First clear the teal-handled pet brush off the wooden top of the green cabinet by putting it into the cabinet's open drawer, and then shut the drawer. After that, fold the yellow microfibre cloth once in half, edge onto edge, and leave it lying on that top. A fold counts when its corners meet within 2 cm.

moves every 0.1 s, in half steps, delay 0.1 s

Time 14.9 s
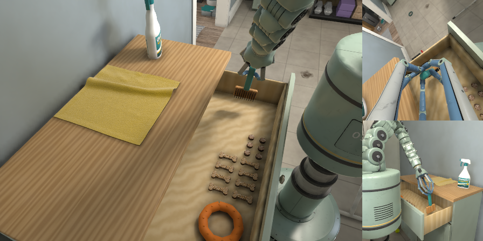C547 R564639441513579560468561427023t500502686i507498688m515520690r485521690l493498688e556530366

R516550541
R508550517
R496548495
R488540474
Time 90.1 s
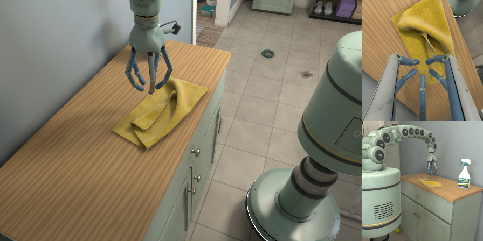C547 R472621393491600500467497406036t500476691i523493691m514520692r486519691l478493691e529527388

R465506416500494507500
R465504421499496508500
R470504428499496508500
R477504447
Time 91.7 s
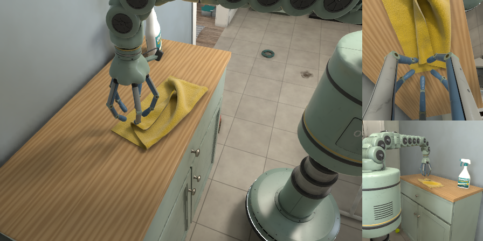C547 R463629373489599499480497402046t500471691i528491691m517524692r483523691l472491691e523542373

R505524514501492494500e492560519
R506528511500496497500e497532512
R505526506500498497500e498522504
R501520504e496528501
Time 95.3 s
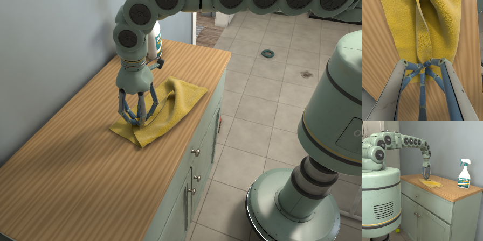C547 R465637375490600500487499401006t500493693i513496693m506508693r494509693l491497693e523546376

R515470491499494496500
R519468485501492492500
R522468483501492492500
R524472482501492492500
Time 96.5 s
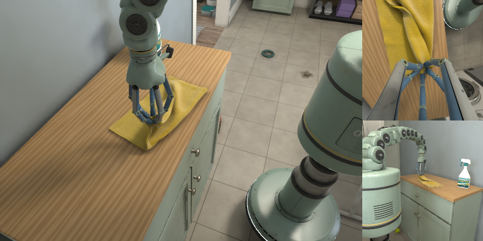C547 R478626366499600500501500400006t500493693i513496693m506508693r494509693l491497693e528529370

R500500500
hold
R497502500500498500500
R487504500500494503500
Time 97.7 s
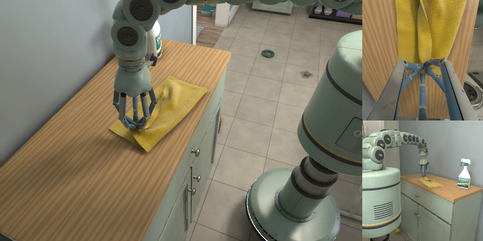C547 R465632367488599499514501401006t500493693i513496692m506508693r494509693l491497693e524539371

R477524503500494513500
R475520504500494510500
R480520503500494507500
R488512501500496507500
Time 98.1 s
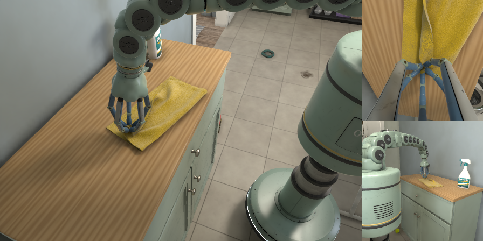C547 R459637367481598498519502402006t500493693i513496692m506508693r494509693l491497693e524543372

R496504501
hold
hold
hold
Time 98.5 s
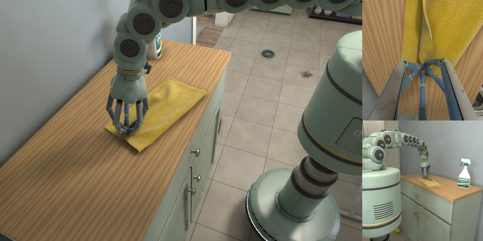C547 R458638368479598498520503402006t500493693i512496692m505508693r494509693l491497693e524544372

hold
R498500501t500515493i480506491m487482490r513482490l522507490
R498498501501502502500t500503496i492503495m495494495r505493495l508502495
R497498502t500489498i506498498m505507498r496506498l492497498
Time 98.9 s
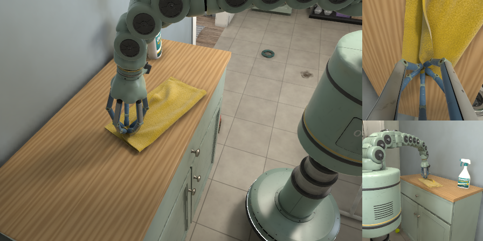C547 R458638368478598498520503402006t500492693i513496692m506508693r494509693l491497693e524544372

R497498502t500484499i510497499m508512499r492510499l486496499
R495498504t500483501i511497501m509513500r492511500l485495500
R498500504500500503500t500491501i507498501m506508501l491497501
R498500504t500499500i502499500m501502500r499502500l498499500
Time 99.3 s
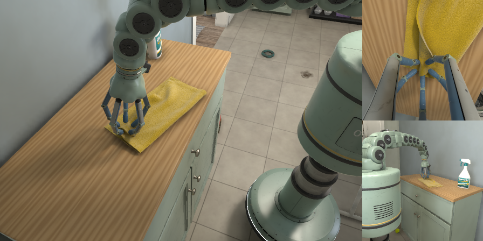C547 R457637368478597499519503402036t500475692i523493692m514520691r486519691l477493691e524544372

R498498504
R492496503i499500500
R494498502
R497500502500500503500
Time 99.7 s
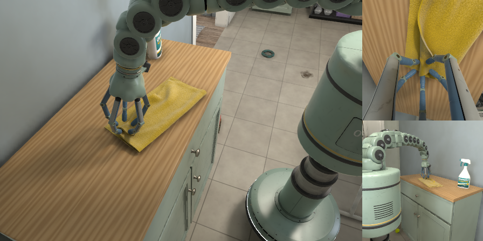C547 R456637369477597499519503402037t500476691i523492691m515520691r486520691l476492691e524543373

R498500504501500504500
R493498508502500506500
R484496512500500507500
R483496513500500507500
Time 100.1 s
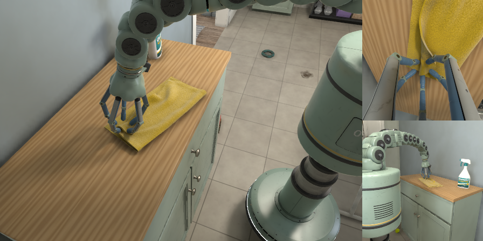C547 R455637370473596499519505402036t500476691i523493691m515520691r486520691l476492691e524542373

R484496515500500507500
R484498512500500507500
R484498512500500507500
R484496512500500507500
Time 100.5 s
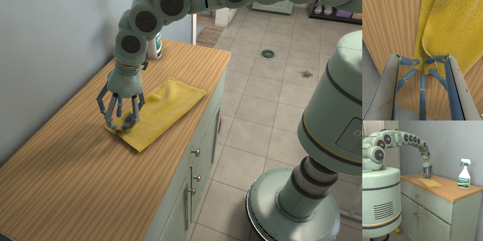C547 R451637373469595499519506402036t500476691i523493691m515520691r486520691l476492691e524543375

R483492513500500507500
R484490515500500507500
R485488514500500507500
R489478509500500507500
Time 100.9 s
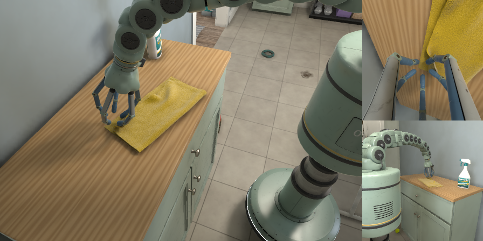C547 R447635376464593500519507402036t500476691i523493691m515520691r486520691l476492691e524543377

R492468506
R498460501
R503458498499502498500
R515462486498506494500
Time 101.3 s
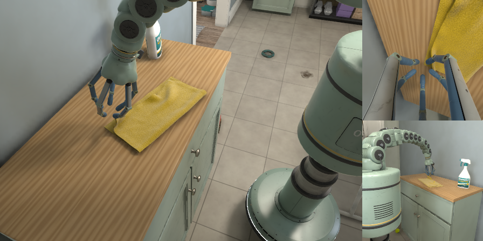C547 R445627377461592500518507402036t500476691i523493691m515520691r486520691l476492691e525538378

R525472476496510488500e503484490
R531482471493512485500
R532488473493514485500
R526492472496512488500
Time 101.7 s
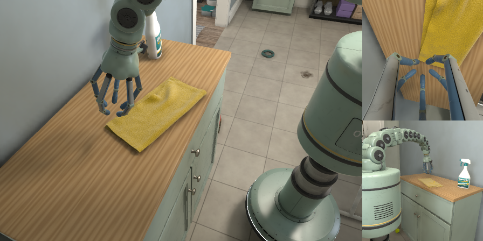C547 R452622373469595499511503401036t500476691i523493691m514520691r486520691l476492691e526533376

R520494480497508490500
R511498491
hold
hold
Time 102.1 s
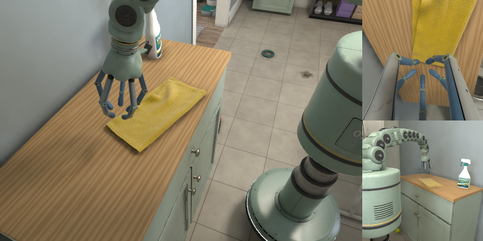C547 R455621369474597499506501400036t500476691i523493691m514520691r486520691l476492691e526532373

hold
R514498512499502498500t500497500i503499500m502502500r498502500l498499500
R532496526t500493500i507498500m504505500r496506500l494498500
R553488543502502499500
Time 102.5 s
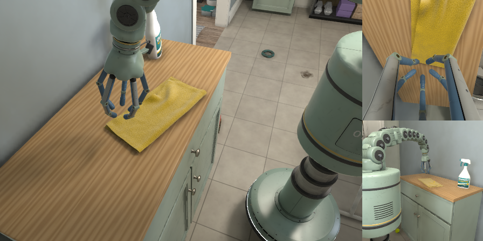C547 R457621371475597499506500400039t500474691i524492692m515521691r485521691l476492691e527531374

R569490553502504496500
R574488560502504496500
R574486564504504495500
R576486563504504495500
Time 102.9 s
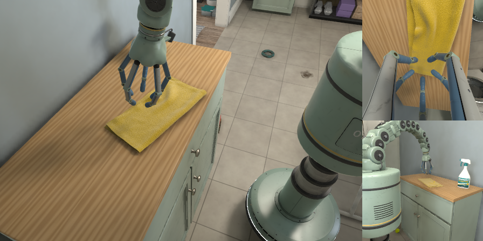C547 R472619382475597500503501400050t500469691i530490692m518525691r481525691l471490691e535518380

R578488561502506493500
R576486565
R577488564502504493500
R574488560502504493500
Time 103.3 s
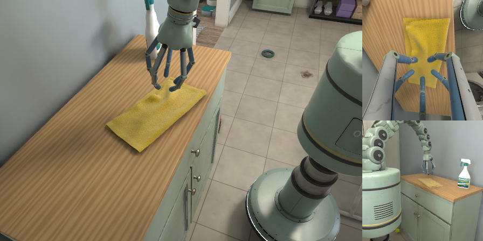C547 R489616396477597502500502400050t500469691i530490692m518525691r481526691l471490691e546508388

R564490554502504493500
R551492544502504496500
R536494530502504496500
R517496515
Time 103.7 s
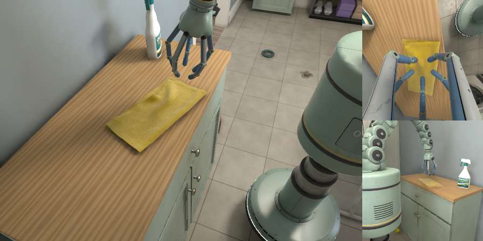C547 R502614406479598504497504400050t500469691i530490692m518525691r481526691l471490691e555502396

R502498506
hold
hold
R488514507499500496500
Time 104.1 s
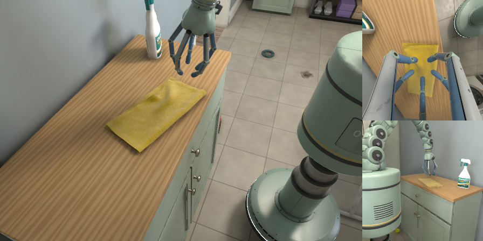C547 R503614408480598505497504400050t500469691i530490692m518525691r481526691l471490691e556501397

R474528515498500491500
R461544522497500487500
R451552525496500485500
R448556527496500485500
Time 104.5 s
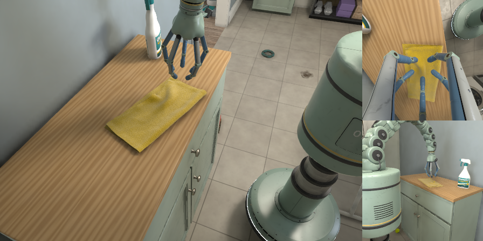C547 R497621411488599503497503400050t500469691i530490692m518525691r481526691l470490691e548508400

R449556529496500485500
R461550522499500488500
R471544515500500493500e466564508
R483534508e481538512
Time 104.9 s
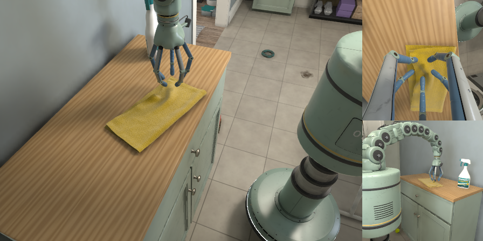C547 R488632416500600500497500400050t500469691i530490692m518525691r481526691l470490691e534527403

R494530505500500500500
R498526501
R500526500
R502520503
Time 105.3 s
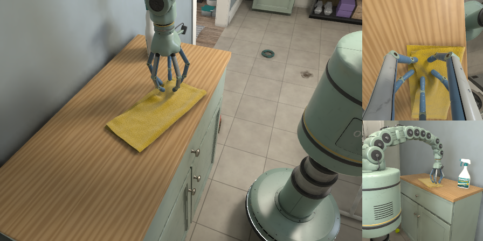C547 R487638417501600500497500400050t500469691i530490692m518525691r481526691l470490691e530534405

R500512507
R503506513
R503502518
R503500518
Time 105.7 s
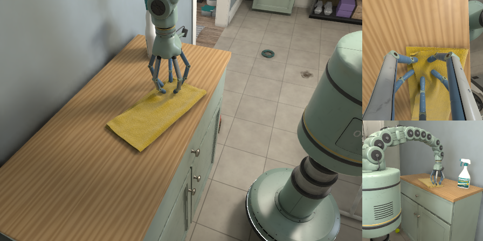C547 R487641419501600500498500400050t500469691i530490691m518525691r481526691l470490691e530536406

R502500519
R503498518
R504492515
R502478509
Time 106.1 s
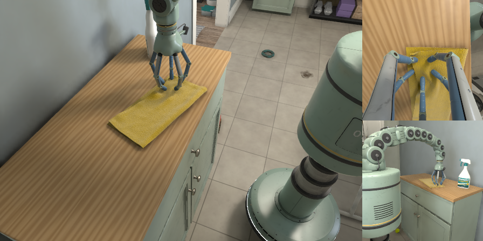C547 R488640422500600500497500400050t500469691i530490691m518525691r481526691l470490691e531536408

R500464503
R502458499
R504456495
R505450491
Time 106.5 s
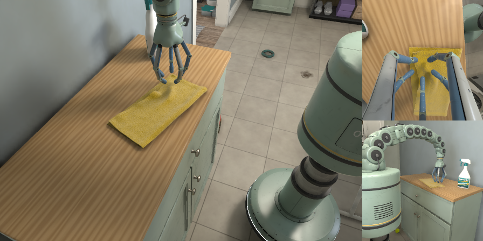C547 R488633423500600500497500400050t500469691i530490691m518525691r481526691l470490691e532532409

R506444485
R508450484
R507464487
R504480492
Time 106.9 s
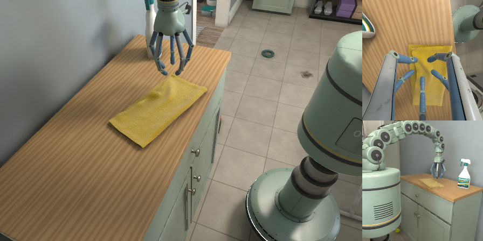C547 R490622420500600500497500400050t500469691i530490691m518525691r481526691l470490691e535523406

hold
hold
hold
Rt500493500i506498500m503505500r497505500
